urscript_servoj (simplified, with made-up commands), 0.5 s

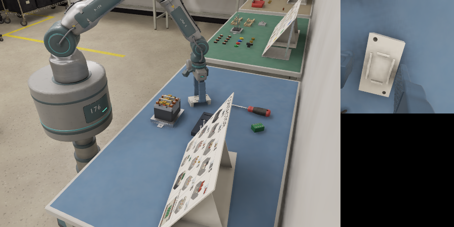R joints -38 50 96 0 33 -6, 490 359 35, 1 1 -100, -70 71 0, 66. Torso joints 270. Base. Camera 1017 -691 732, -45 69 -57, 84 54 -2
servoj([-0.6633, 0.8762, 1.6769, -0.0008, 0.5752, -0.1106])
rq_move(67)
set_torso([0.270])
set_base([0.000, 0.000, 0.0000])

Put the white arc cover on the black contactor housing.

servoj([-0.6630, 0.8935, 1.6778, -0.0005, 0.5514, -0.1115])
set_base([0.000, 0.000, 0.0001])
